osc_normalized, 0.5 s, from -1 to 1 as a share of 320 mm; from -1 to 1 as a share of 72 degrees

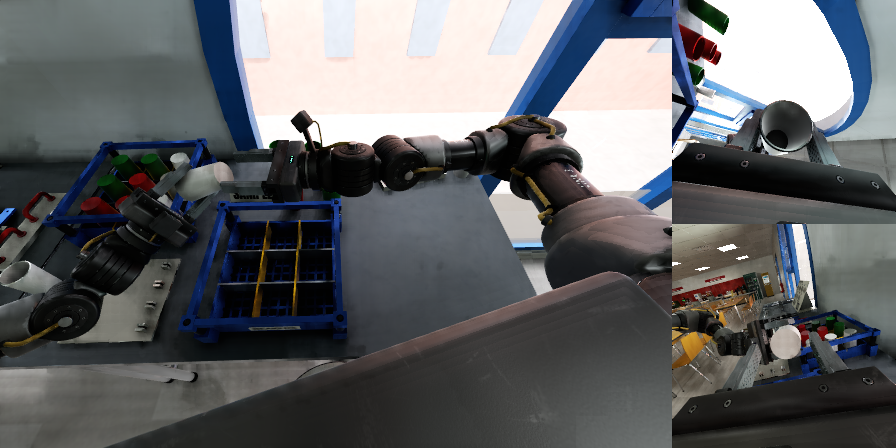R 496 49 1138, 34 94 -7, 94 -34 0, 68. L 533 126 1102, 55 -80 25, 14 38 92, 56. Base. Head -17 54. Camera 119 -22 1450, 56 -17 -81, -29 -96 0

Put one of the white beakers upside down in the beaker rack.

[0.039, 0.106, -0.048, 0.004, -0.001, 0.008, 0.50, 0.000, 0.000, 0.000, 0.000, 0.000, 0.000, 0.17, 0.000, 0.000, 0.000, 0.000, 0.000]
